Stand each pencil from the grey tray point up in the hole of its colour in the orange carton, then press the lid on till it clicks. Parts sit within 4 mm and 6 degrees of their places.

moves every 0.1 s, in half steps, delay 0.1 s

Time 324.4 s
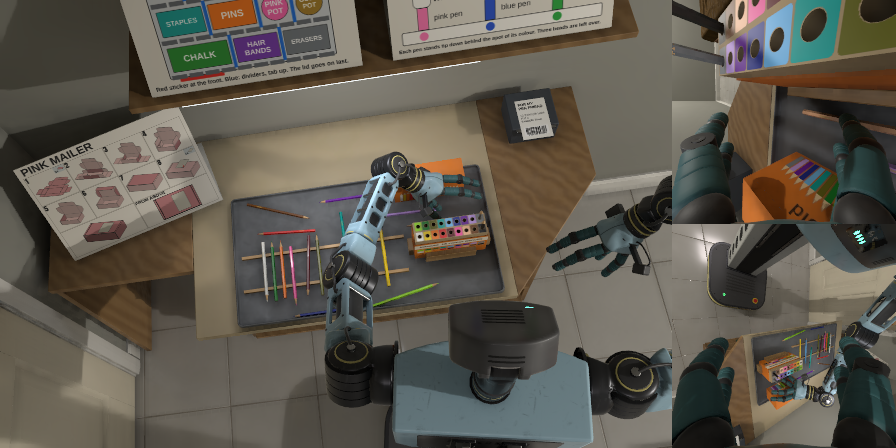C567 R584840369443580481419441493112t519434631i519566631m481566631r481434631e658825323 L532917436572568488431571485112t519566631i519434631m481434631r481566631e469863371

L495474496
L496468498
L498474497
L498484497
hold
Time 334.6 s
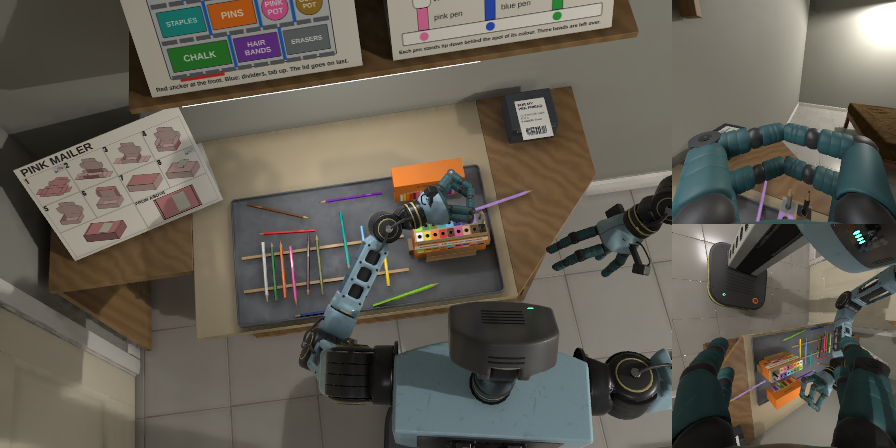C567 R584840369443580481419441493112t519434631i519566631m481566631r481434631e658825323 L542870421593501538538498407000t519505607i519495607m481495607r481506607e455888335

hold
Lm500508494r500492494
Li500509494
L498498497r500491494
L487494490501502502500t500498503i500506500m500505500r500495500
L468484482505506506500t500515519i500484520m500484520r500516520
L443474468508512514500t500539525i500452525m500451525r500548525e452486494
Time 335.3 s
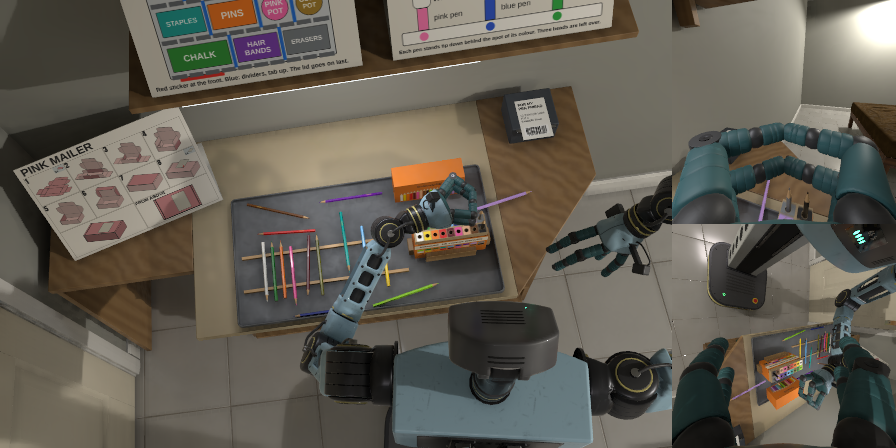C567 R584840369443580481419441493112t519434631i519566631m481566631r481434631e658825323 L542870420593500538538501407000t519506610i519494610m481494610r481506610e453888334

L419468457511520521500t500557517i500441517m500441518r500558518e432474494
L403466446516526531500
L394466438521530537500r500525498
L396470436522532541500t500508498i500490498
L405474442520532543500
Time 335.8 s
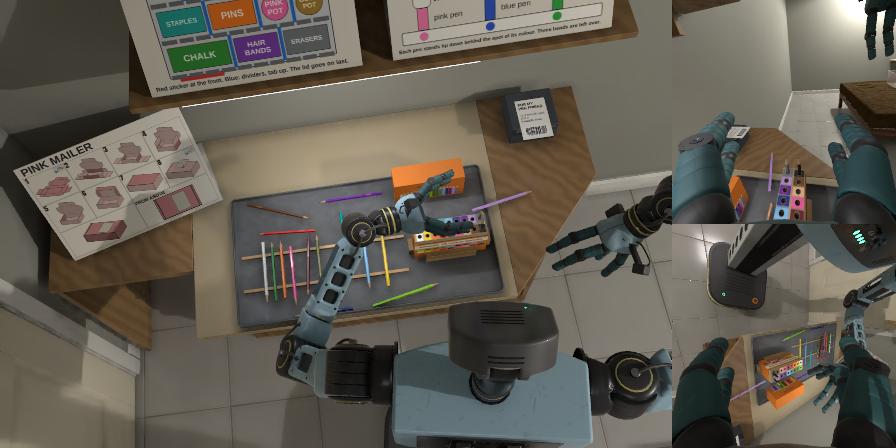C567 R584840369443580481419441493112t519434631i519566631m481566631r481434631e658825323 L524864410596515525523516404112t519564631i519436631m481436632r481564632e437880332

L422478451518530539500
L442482464514526535500
L460488475510520525500
hold
hold
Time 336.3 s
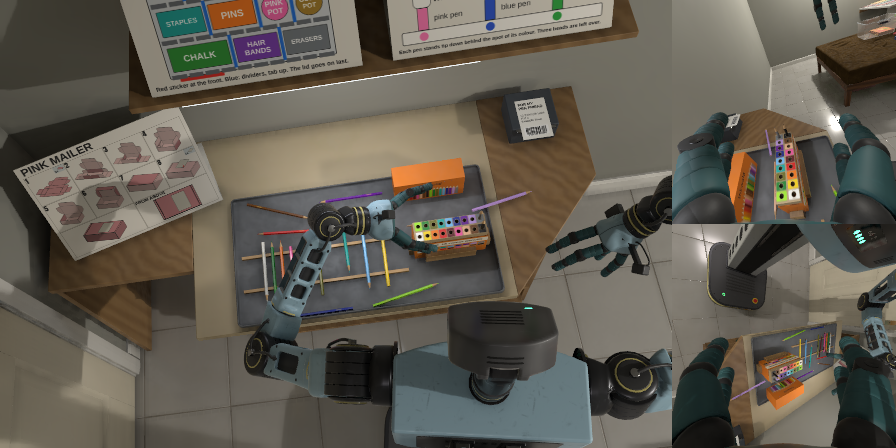C567 R584840369443580481419441493112t519434631i519566631m481566631r481434631e658825323 L511861402593536511500529404112t519566631i519434631m481434631r481566631e427872334

hold
hold
hold
R499508498e500508500 L500508497e503512500
R499522498e500522500 L500522497e503526500
R500542497e500538500 L499540498e503542500
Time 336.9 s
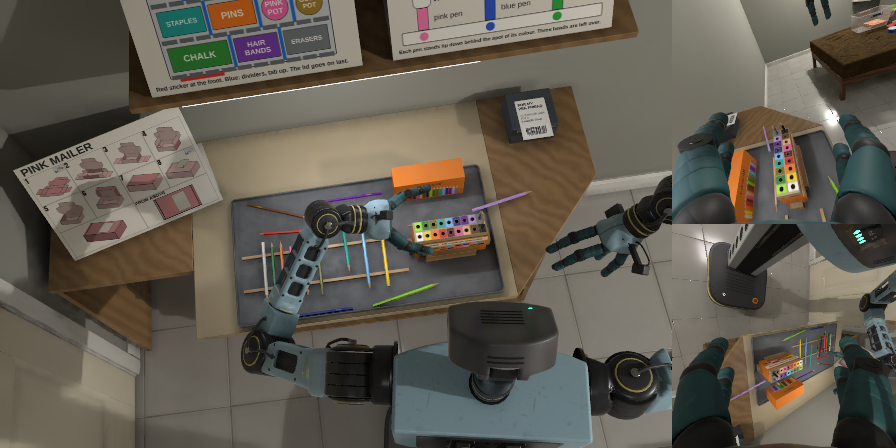C567 R584841369443580481419441493112t519434631i519566631m481566631r481434631e658826323 L510861401592537510498529404112t519566631i519434631m481434631r481566631e427873334

R500558497e500550497 L499556498e503552498
R500562497e500554497 L499562498e502556496
R499560498e502556499 L500562497e500556497
R499554498e498556501 L500556497e500556500
R499552498e500556503 L499554498e501556502
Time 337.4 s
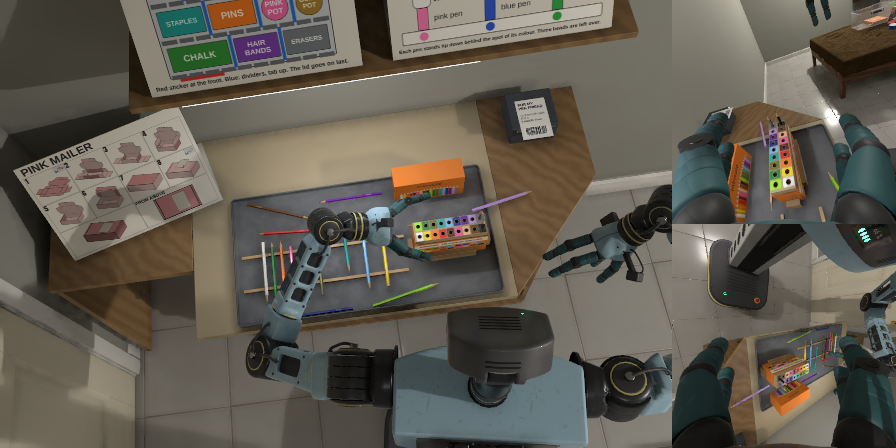C567 R584853369443580481419441493112t519434631i519566631m481566631r481434631e659837322 L510873401592537510498529404112t519566631i519434631m481434631r481566631e428884334

R499554498e500556503 L499554498e501554502
R499552498e500554500 L499552498e501554502
R499550498e500554503 L499548498e500552503
R500538497e499552506 L499538498e498550507
hold
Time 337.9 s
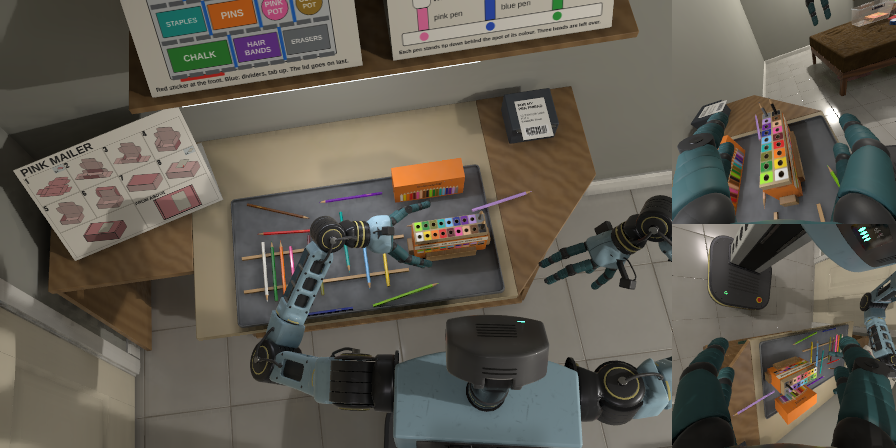C567 R584863369443580481419441493112t519434631i519566631m481566631r481434631e658848322 L510884401592537510498529404112t519566631i519434631m481434631r481566631e428895334

L500510497
hold
hold
hold
R499502498
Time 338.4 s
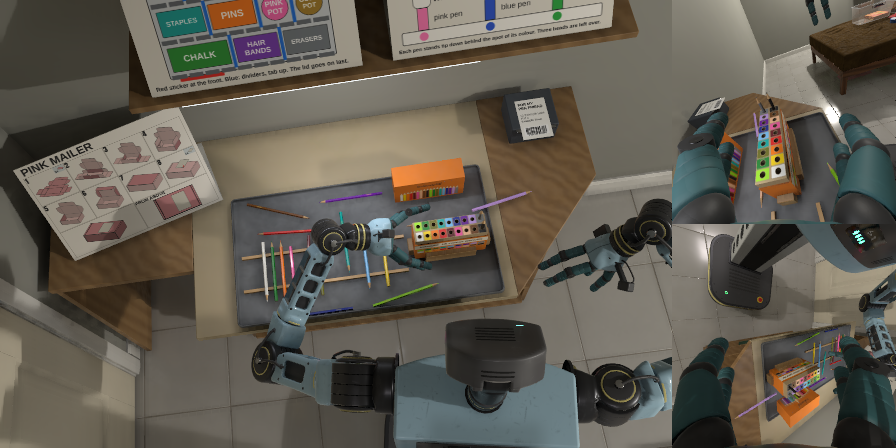C567 R584865369443580481419441493112t519434631i519566631m481566631r481434631e658850323 L510886401592537510498529404112t519566631i519434631m481434631r481566631e427897334

hold
hold
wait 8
R511486511504490499500t500512500i500488500m500488500r500512500
R520478530512478499500
R521490560520458497500t500511500i500489500m500489500r500511500
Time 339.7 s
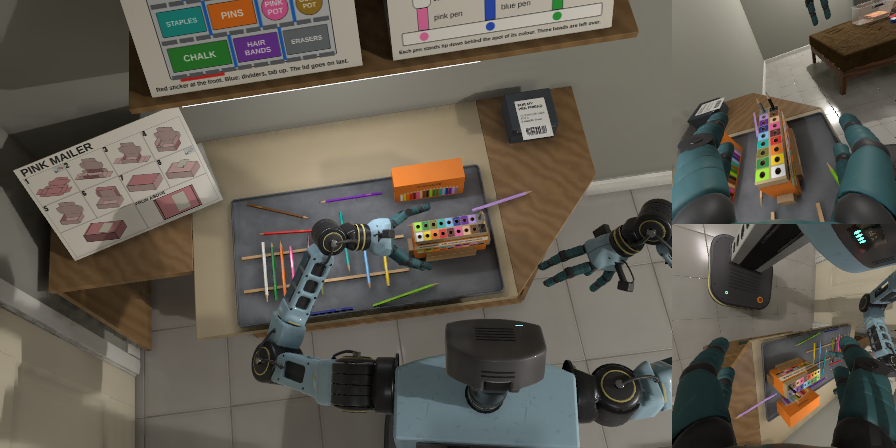C567 R585865370444580481419442490104t519441632i519560632m481560632r481440632e658850325 L510886401592537510498529404112t519566631i519434631m481434631r481566631e427897334

R515514585529444495500t500510499i500490499m500490499r500510499
R502542604534432494500t500511498i500489500m500489500r500511500
R492562615535430493500t500511493i500489495m500489495r500511495
R482578617535430493500t500515485i500488488m500488488r500512488
R477586618535432493500t500516483i500483482m500483482r500517482
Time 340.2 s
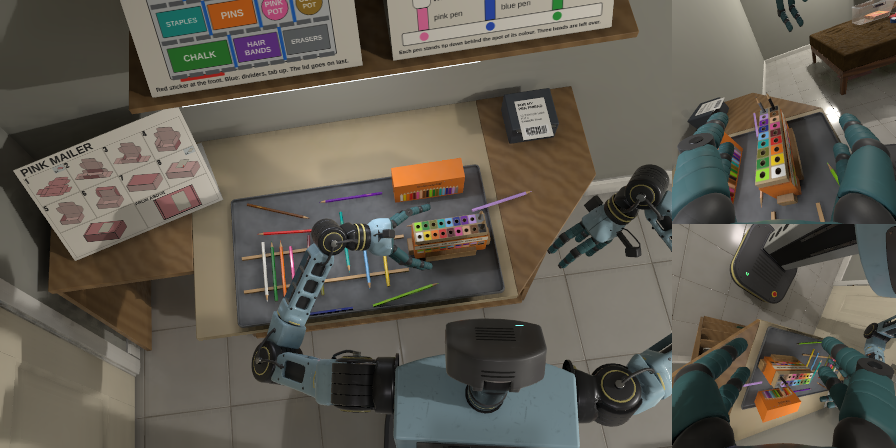C567 R587870389455586476431449448069t519458627i519544629m481544629r481456629e648854345 L510886401592537510498529404112t519566631i519434631m481434631r481566631e427897334

R473592616535432493500t500512486i500486484m500486484r500514484
R472598615537434492500t500509491i500489488m500489488r500511488
R471602613537436492500t500508496i500492493m500492493r500509493
R471606613537436492500t500510498i500492496m500492496r500508496
R471608613535436493500t500512499i500490498m500490498r500510498
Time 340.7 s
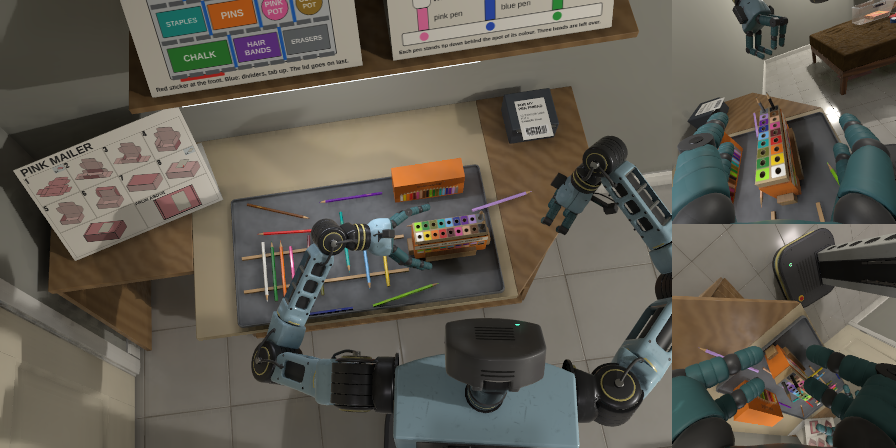C567 R582889413469592478464467413032t519477609i519525610m481525610r481475610e632859361 L510886401592537510498529404112t519566631i519434631m481434631r481566631e427897334

R470608612537434492500t500505500i500490499m500490499r500511499
R470608609538434494500t500505500i500495500m500495500r500505500
R472608602538434494500i500495500m500495500r500505500
R475608590538436494500t500502499i500498499m500498499r500502499
R476604574535442493500t500505497i500492495m500492495r500508495
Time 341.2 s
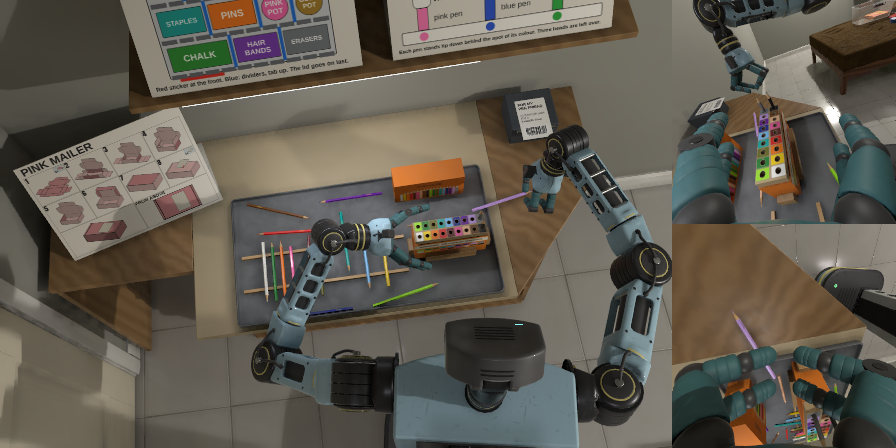C567 R576911436479597488508489401012t519487609i519515609m481515609r481485609e612862371 L510886401592537510498529404112t519566631i519434631m481434631r481566631e427897334

R479592551528454494500t500502499i500498498m500498498r500502498
R483578531519470495500t500504498i500494497m500494497r500505497
R490552513513484497500t500498502i500501503m500501503r500498503
hold
R500510500
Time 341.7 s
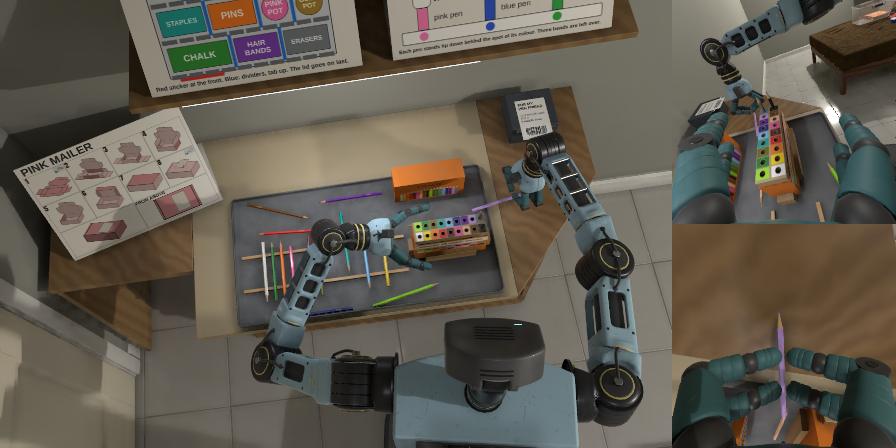C567 R572928444484599497533502406004t519490608i519510607m481510607r481490607e601865372 L510886401592537510498529404112t519566631i519434631m481434631r481566631e427897334

Rr500499501
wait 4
R502498496
hold
hold
R502498496
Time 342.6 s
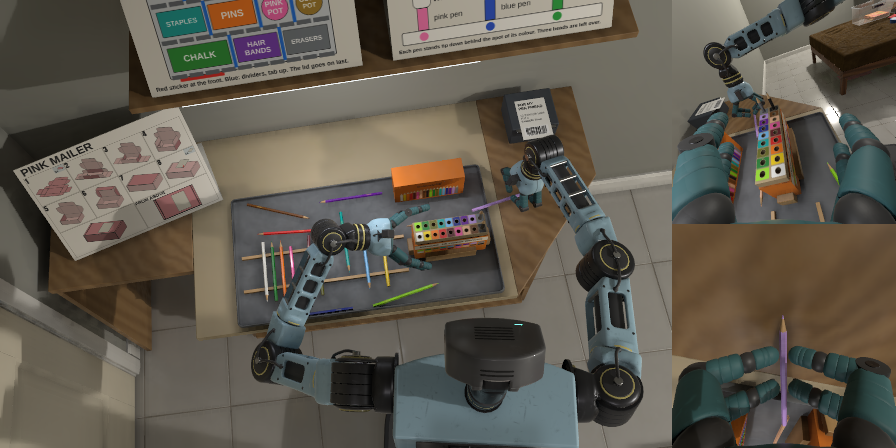C567 R572928445484599498534504406008t519488609i519512609m481512609r481488609e602866372 L510886401592537510498529404112t519566631i519434631m481434631r481566631e427897334

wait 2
R500510497
R499520498
R496526498
R496526498
R496520498
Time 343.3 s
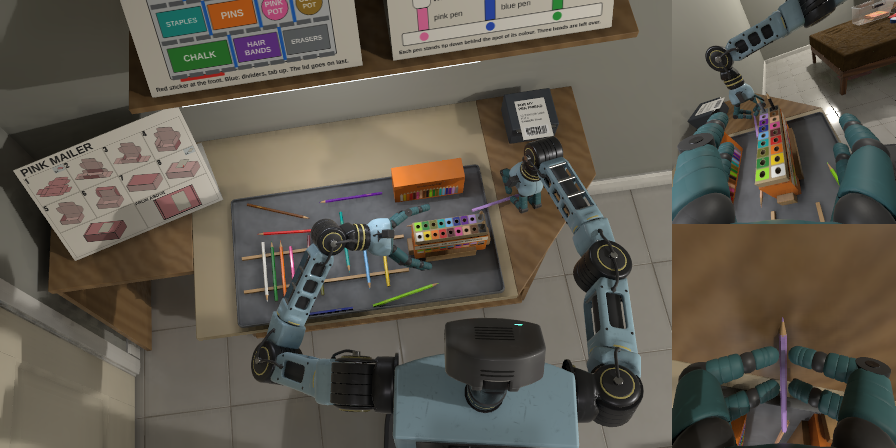C567 R572932445484599498534503406008t519488609i519512609m481512609r481488609e600867372 L510886401592537510498529404112t519566631i519434631m481434631r481566631e427897334

R499516498
R500508497
hold
hold
hold
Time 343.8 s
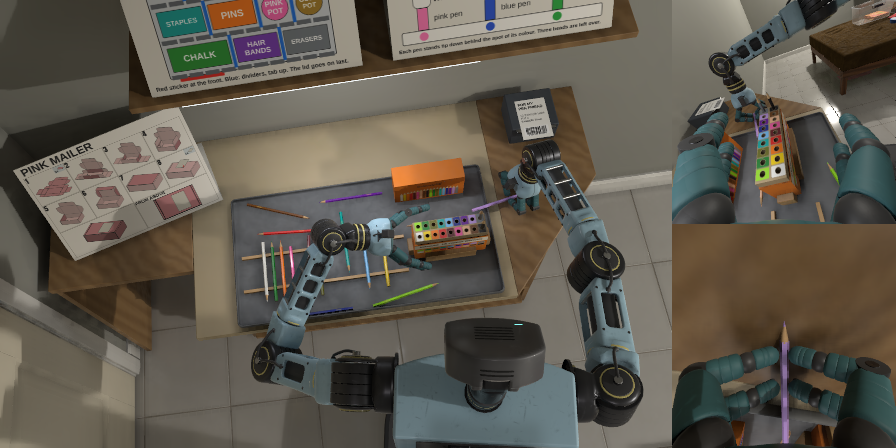C567 R571934445484599498534504406008t519488609i519512609m481512609r481488609e598867372 L510886401592537510498529404112t519566631i519434631m481434631r481566631e427897334

Rt500505500i500495500m500495500r500505500
hold
Rt500505500i500495500m500495500r500505500
Rt500500499i500499499m500499499r500501499
Rt500502497i500496496m500496496r500504496
hold
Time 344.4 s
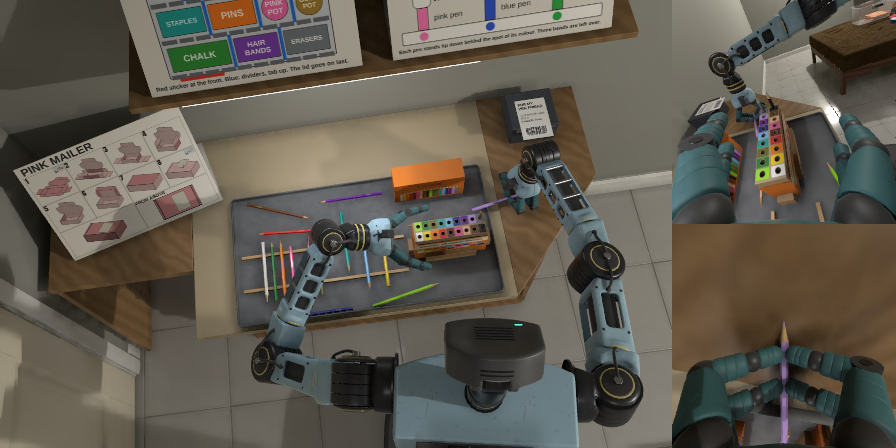C567 R571934445484599498534504406002t519491609i519509610m481509610r481491610e598867372 L510886401592537510498529404112t519566631i519434631m481434631r481566631e427897334

Rr500503498
Rt500501500i500498499m500498499
R500498497i500498499
R500496497
R500494497
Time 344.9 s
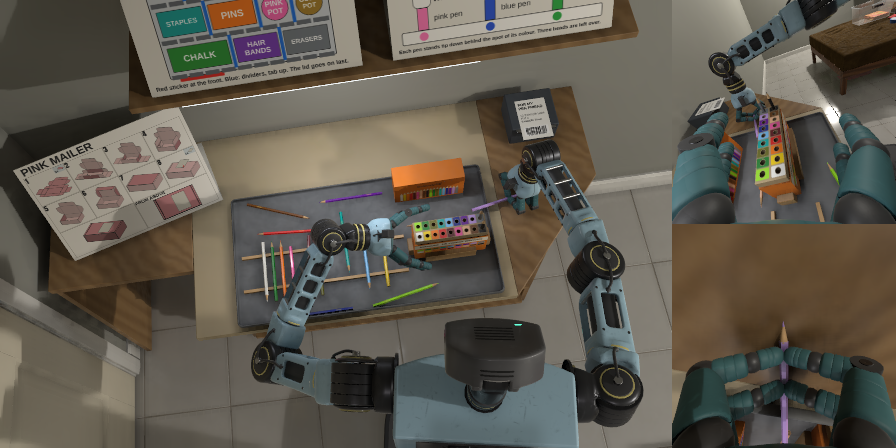C567 R571934445484599498534504406000t519492608i519507608m481507608r481493608e598867372 L510886401592537510498529404112t519566631i519434631m481434631r481566631e427897334

R502488496
R502478496t500502499m500497498r500503498
R502464496i500497498
R500464497t500503498i500496497m500496497r500504497
R500474497i500495497m500495497r500505497
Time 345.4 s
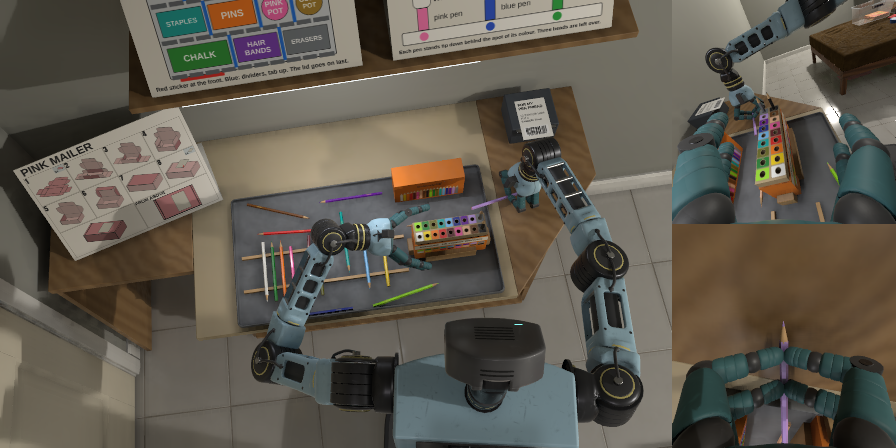C567 R571930445484599499534504406000t519493608i519507608m481507608r481493608e600866372 L510886401592537510498529404112t519566631i519434631m481434631r481566631e427897334

Rm500495496r500505496
Rt500504497i500494496m500494496r500506496
Rr500506495
Ri500493495m500493495r500507495
R501494494t500505496m500492494r500508494
R500474493505498509500i500492494
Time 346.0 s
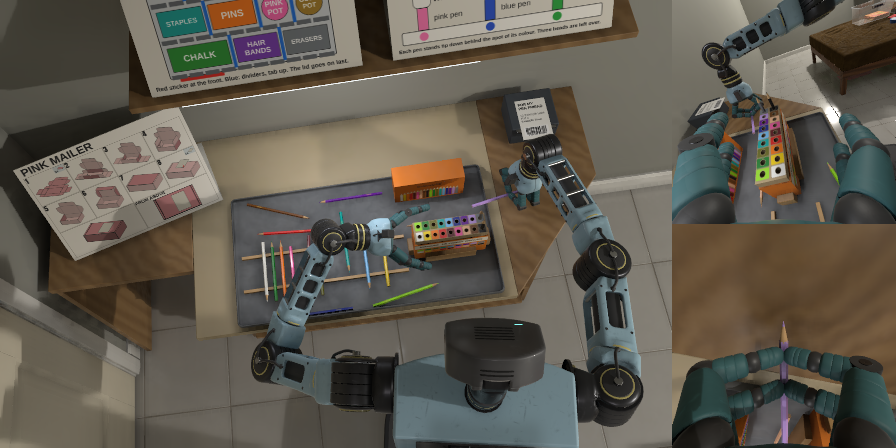C567 R571928445484599498534504406000t519493608i519507608m481507608r481493608e600865372 L510886401592537510498529404112t519566631i519434631m481434631r481566631e427897334

R499450488512494519500
R494426482520490533500
R487410477527486545500
R480402470533482550500
R473398468539478554500
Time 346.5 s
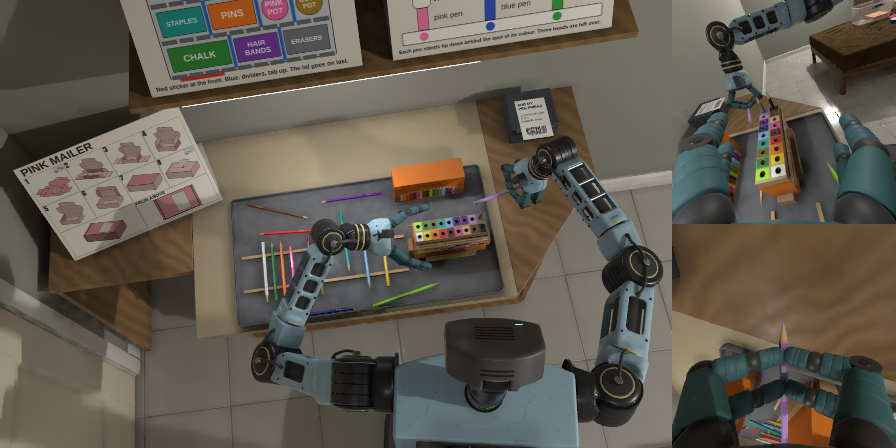C567 R569914443463592510537525410000t519493608i519507608m481507608r481493608e620866366 L510886401592537510498529404112t519566631i519434631m481434631r481566631e427897334

R470402465542474551500
R468406464546470550500
R464410467551466547500
R463412468556464543500
R461416469561462536500
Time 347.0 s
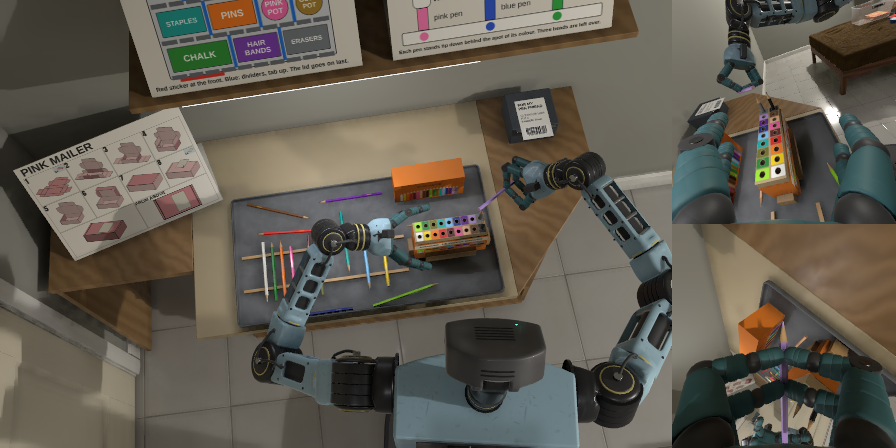C567 R561895436432569526539564434000t519493608i519507608m481507608r481493608e634871356 L510886401592537510498529404112t519566631i519434631m481434631r481566631e427897334

R462420466567462532500
R460428465572462525500
R459434466577464521500
R459440466582466515500
R460444468586468510500
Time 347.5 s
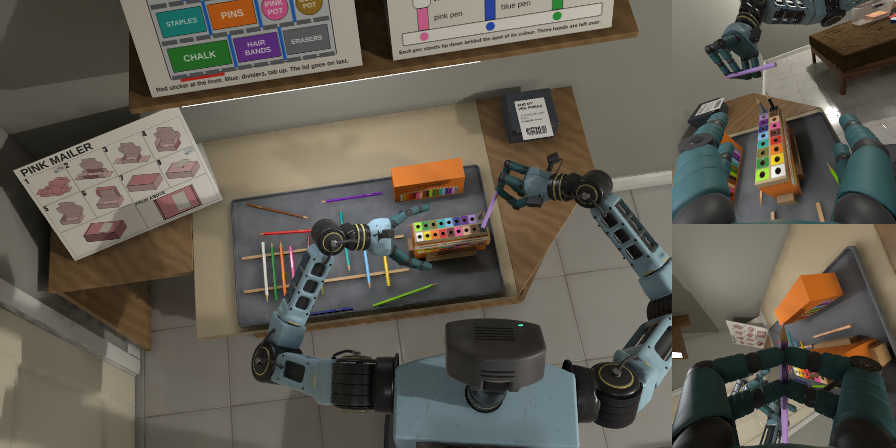C567 R552880430415541533538591484000t519493607i519507608m481507608r481493608e638878349 L510886401592537510498529404112t519566631i519434631m481434631r481566631e427897334

R461450469589470505500
R462456471590472502500
R465464474592474498500
R469468479592476495500
R471474479595478492500
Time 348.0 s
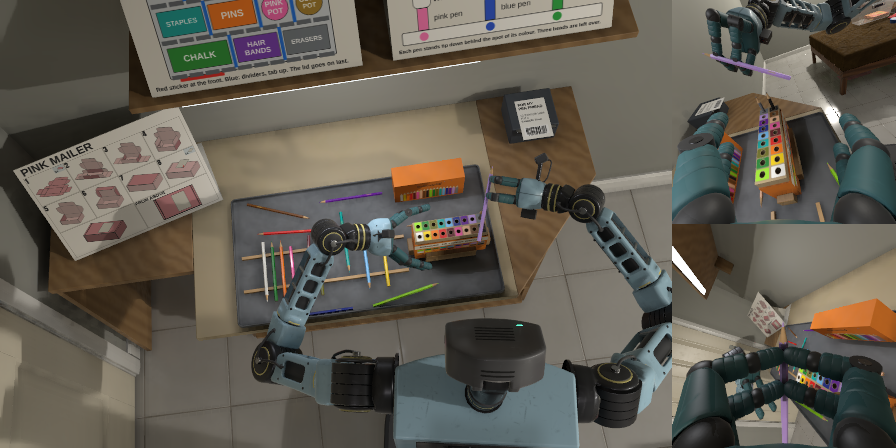C567 R545871424408519534535580548000t519493607i519507608m481507608r481493608e635885346 L510886401592537510498529404112t519566631i519434631m481434631r481566631e427897334

R473480481595480490500
R473486481595484490500
R477492483594486488500
R481498485589488487500
R485506487580490489500
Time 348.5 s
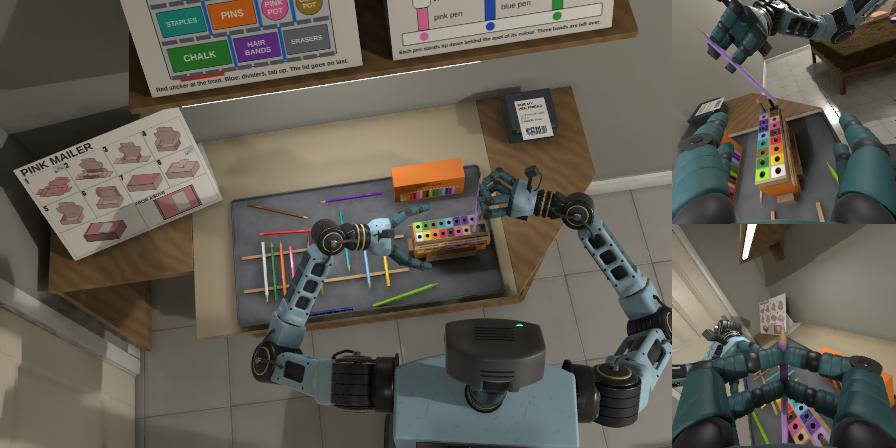C567 R539868421405505530530530590000t519493608i519507608m481507608r481493608e629894344 L510886401592537510498529404112t519566631i519434631m481434631r481566631e427897334

R488514491561492491500
R490520493541494494500
R494516495523498497500
hold
hold
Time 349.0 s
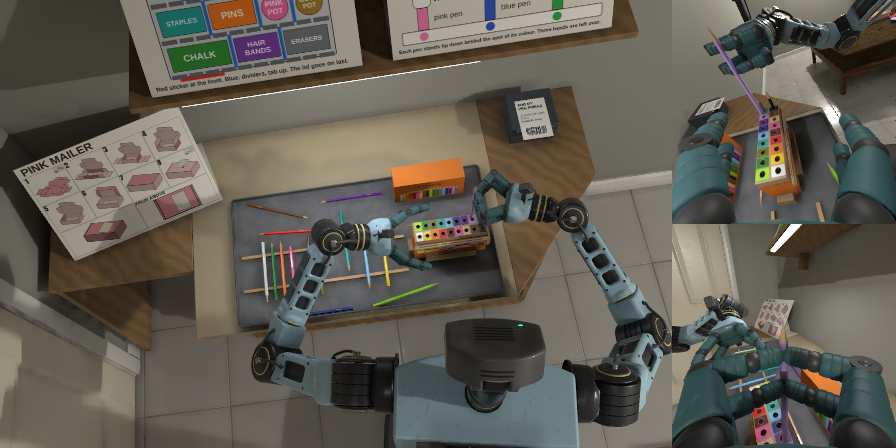C567 R537871420404500528528501596000t519493608i519507608m481507608r481493608e625898342 L510886401592537510498529404112t519566631i519434631m481434631r481566631e427897334

hold
R502500499
hold
R504502499
R510508500t500505497m500491493r500508493
R510512500
R510512500
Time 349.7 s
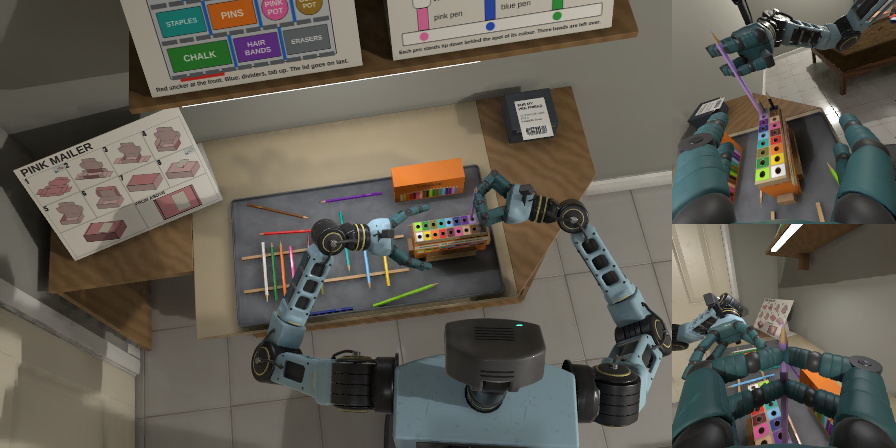C567 R538872420404500528528501596000t519493608i519507608m481507608r481493608e625899341 L510886401592537510498529404112t519566631i519434631m481434631r481566631e427897334

R504508499
hold
hold
hold
R500504497
R500510497
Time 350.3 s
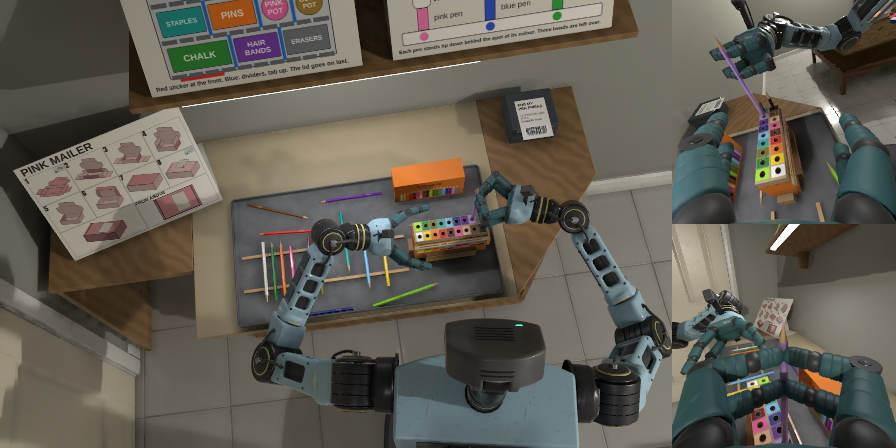C567 R539874420404500528528500596000t519493608i519507608m481507608r481493608e625899341 L510886401592537510498529404112t519566631i519434631m481434631r481566631e427897334

R500518497
R502522496
R502530496
R502540496
R500554497
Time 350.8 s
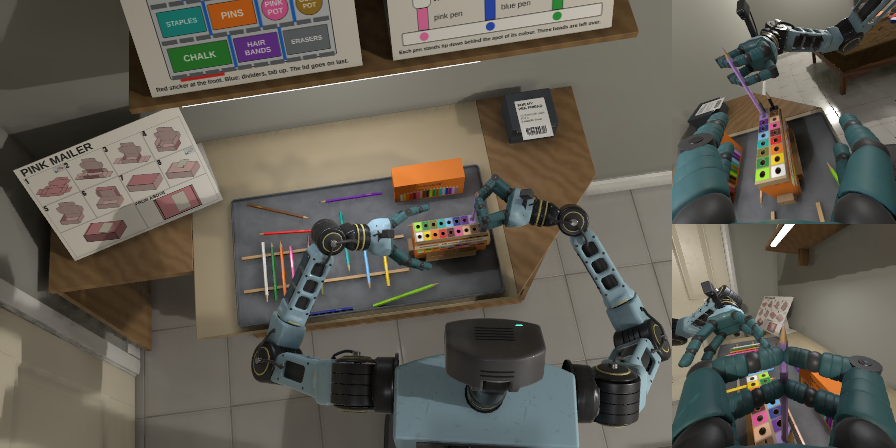C567 R539879420404500528528500596000t519493608i519507608m481507608r481493608e624901339 L510886401592537510498529404112t519566631i519434631m481434631r481566631e427897334

R500566497
R500562497
R500550497
R500528497
hold
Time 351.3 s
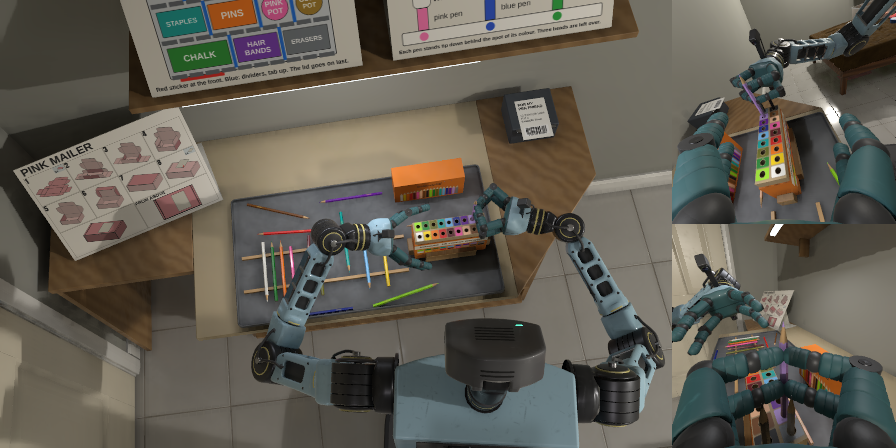C567 R539890420404500528528500596000t519493608i519507608m481507608r481493608e622905336 L510886401592537510498529404112t519566631i519434631m481434631r481566631e427897334

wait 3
Rt500504497i500494495m500494495r500507494
Rt500501499i500498498m500498498r500502498
Rt500499500i500501500m500501500r500499500
Rt500497500i500503500m500503500r500496500
Rt500496500i500504500m500504500
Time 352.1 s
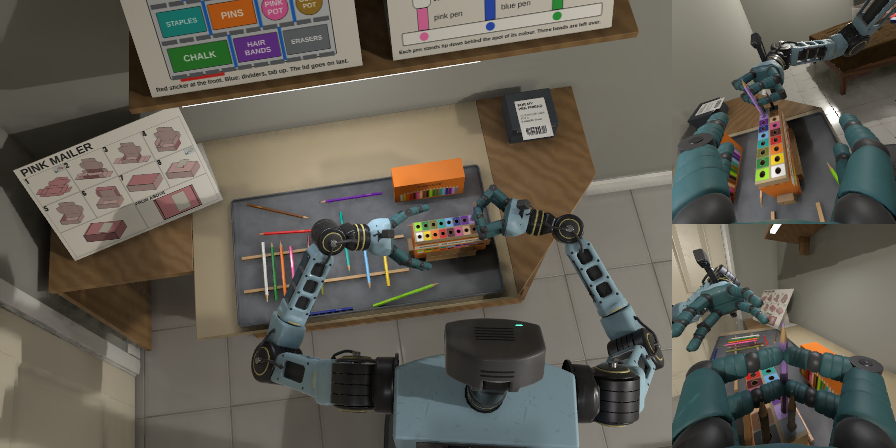C567 R539891420404500528528500596000t519492608i519508608m481508608r481492608e622905335 L510886401592537510498529404112t519566631i519434631m481434631r481566631e427897334

Rt500497500
hold
Rt500499501i500502501m500501501r500499501
Rm500501501r500499501
R503498498
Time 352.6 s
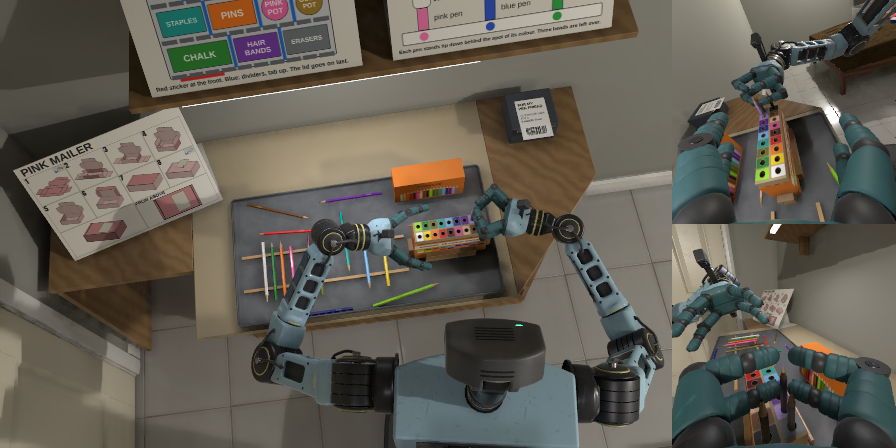C567 R539891420404500528528500596007t519488609i519512609m481511609r481489609e622905335 L510886401592537510498529404112t519566631i519434631m481434631r481566631e427897334

R508496497
R506492498
R503482498
R500462497
R502440496
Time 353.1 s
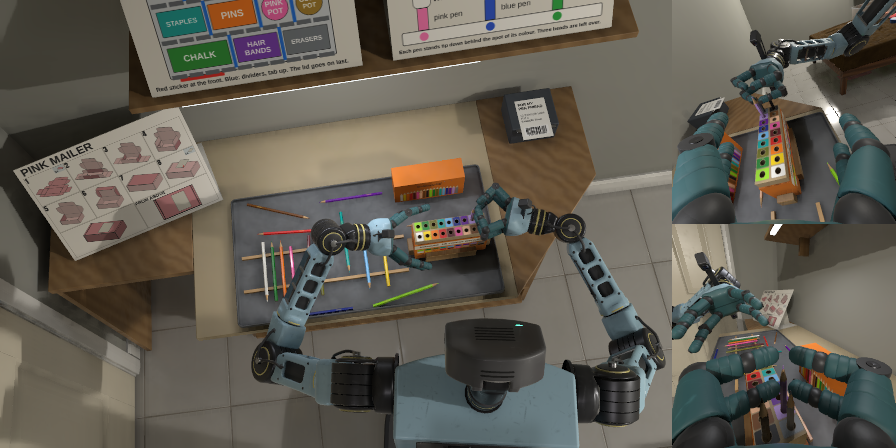C567 R540888420404500528528500596008t519488609i519512609m481512609r481488609e623904336 L510886401592537510498529404112t519566631i519434631m481434631r481566631e427897334

R503414498
R504398499
R503420500
R502454499
hold
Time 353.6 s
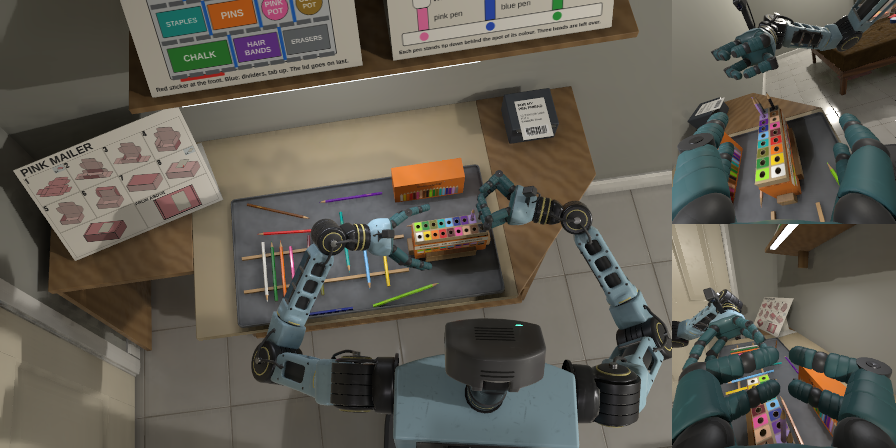C567 R540873420404500528528500596008t519488609i519512609m481512609r481488609e626899341 L510886401592537510498529404112t519566631i519434631m481434631r481566631e427897334

R500492497
hold
hold
R518492484502496499500t500488500i500512500m500512500r500488500 L494480499491494502500t500488500i500512500m500512500r500488500
R536484468502492496500t500478507i500522508m500523508r500477508 L487462500478488501500
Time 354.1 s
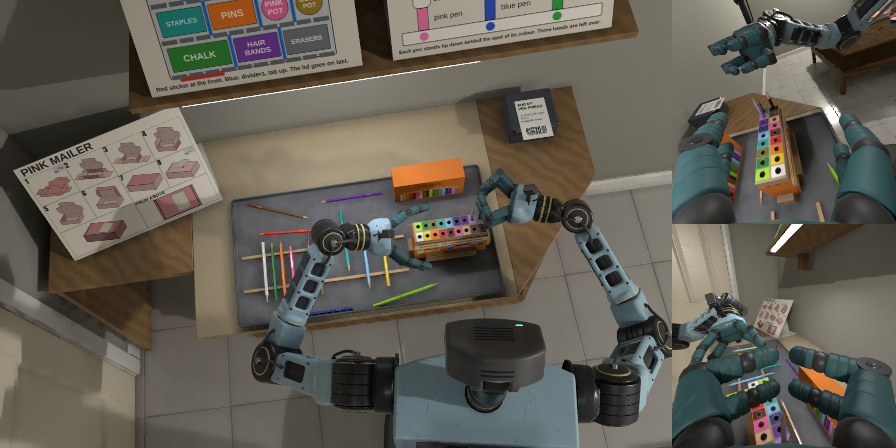C567 R540871419404500527527500596012t519486609i519514609m481514609r481486609e626898341 L510885401592538510499528404111t519563631i519436631m481437631r481564632e427896334

R555476447507484490500t500472518i500533522m500533522r500467522 L477452503458474505500t500488500i500511500m500511500
R569468432511478481500t500464520i500537520m500538520r500462520 L471456505440464504500t500489500i500510499m500510499r500491499
R581462418518474474500t500466513i500531513m500531513r500469513 L463464511425452504500t500488496i500511500m500511500r500490500
R589460409521472469500i500519504m500520504r500481504 L457474513417446503500t500488491i500511496m500511495r500489497
R594456402523476465500i500513500m500513500r500487500 L454484515414440503500t500484483i500512488m500512488r500489490
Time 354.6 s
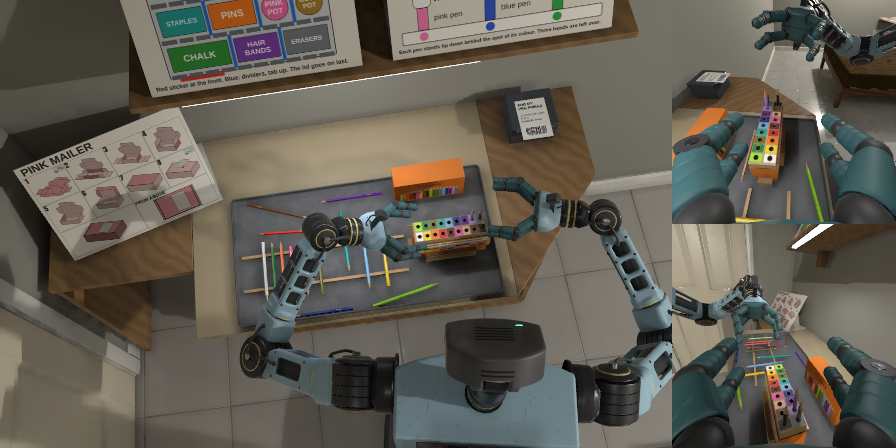C567 R554866406402511515514489598106t519437631i519559631m481559631r481441631e638892335 L504877403588545516524487404072t519542627i519454631m481455631r481546631e421888336

R597454400526480462500r500493500 L452492517413438501500t500486484i500516483m500517482r500486485
R596454398529486462500 L451500518414436500500t500489488i500514484m500514484r500485483
R594458400532490463500m500501500 L449506519416434499500t500491493i500511488m500511488r500488487
R585462407535494463500 L449510522418432498500t500491497i500509492m500508493r500491491
R573470418534498466500 L447514523420430498500t500490498i500508495m500508496r500492494
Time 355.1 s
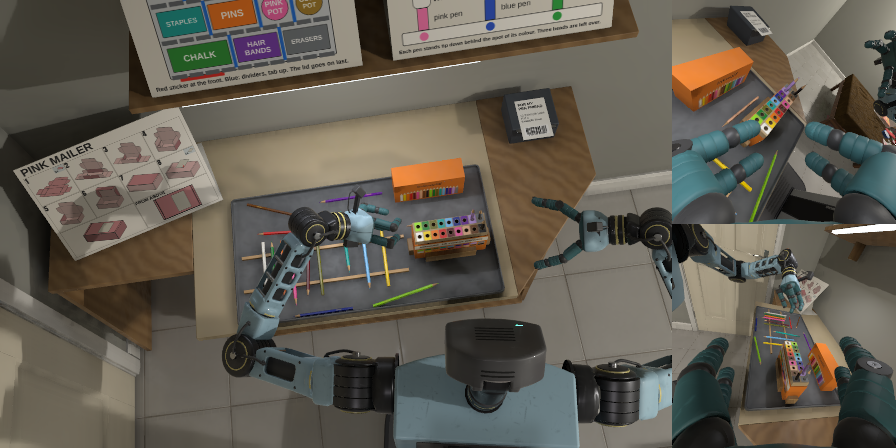C567 R574857387407533513501467594112t519434631i519566631m481566631r481434631e652881321 L494878407579557522559439447034t519523610i519473611m481474611r481527612e414877335

R557476436532500470500 L448518525422428497500t500489499i500510498m500509498r500491497
R542484453527502476500 L448520525422426497500t500495500i500511499m500511499r500490499
R525490470518502484500 L448522525424424496500t500496500i500505500m500505500r500489500
L448524525425422494500t500498500i500505500m500505500r500495500
L448526525430420494500t500499500i500502500m500502500
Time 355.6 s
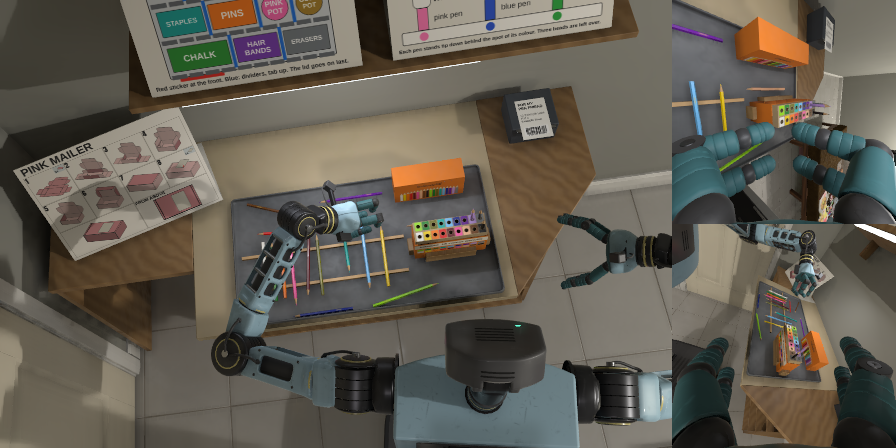C567 R583854378413544521497452588112t519434631i519566631m481566631r481434631e654879313 L484881413570567526566426513013t519514609i519484609m481484609r481515609e412871335

L448528527432418494500t500498499i500504498m500504498r500498498
R500500497 L447530526432416494500t500499500i500503500m500502500r500498500
L447530526434416493500t500498499i500503498m500503498r500496498
L447530526437414493500t500496498i500505497m500506497r500494497
L448530525440412494500t500501501i500500501m500500501r500500501
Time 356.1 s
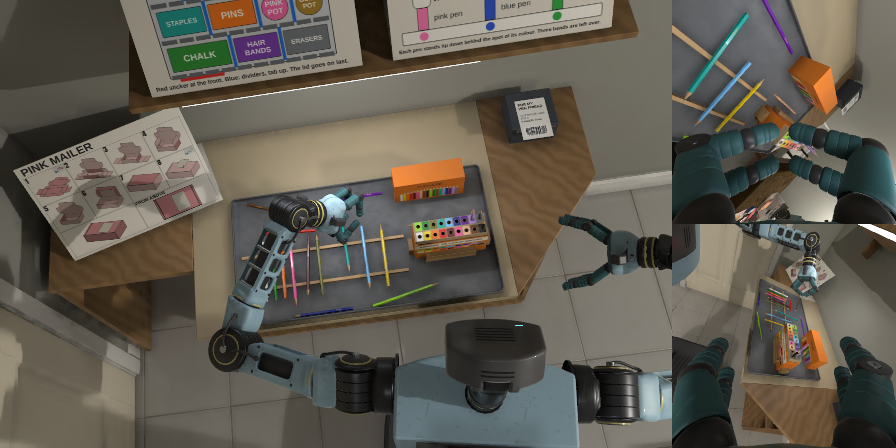C567 R583854378413545521496451587112t519434631i519566631m481566631r481434631e654879313 L472889419557578527530450581005t519510608i519489607m481489607r481511608e411867336

L448530525440410494500t500502501
L448530525442410494500
L447532526445408494500r500501501
L448534525448408495500
L448534525451406495500
